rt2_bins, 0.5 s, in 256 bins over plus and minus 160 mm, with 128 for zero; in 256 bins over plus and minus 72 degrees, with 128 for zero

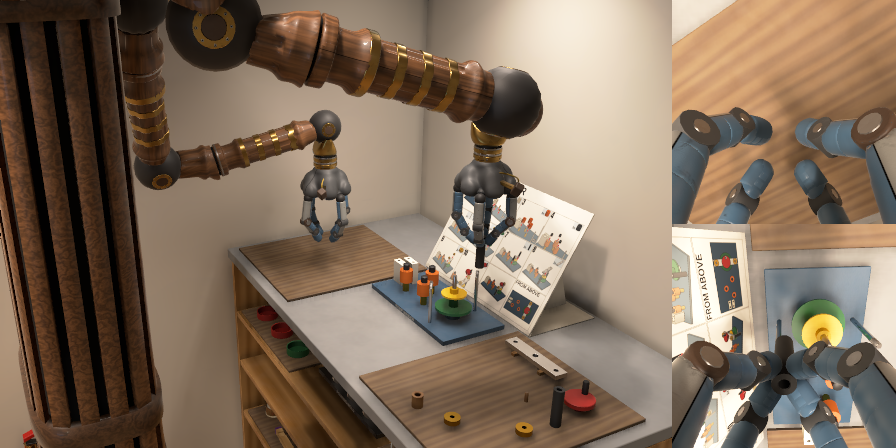R 738 -11 205, -1 -1 -100, -68 73 0, 12, tips 0 -16 177, 16 0 176, 0 16 177, -15 0 177. L 551 393 107, 0 0 -100, -97 -25 0, 33, tips 0 26 178, 27 0 179, 0 -26 178, -27 0 179. Base. Camera -221 -1219 826, 41 83 -36, 89 -45 -1

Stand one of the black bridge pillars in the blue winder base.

0 133 140 124 128 128 130 255 128 128 128 128 128 128 128 128 128 128 128 128 128 128 128 128 128 128 212 128 128 128 128 128 128 128 128 128 128 128 128 128 128 128
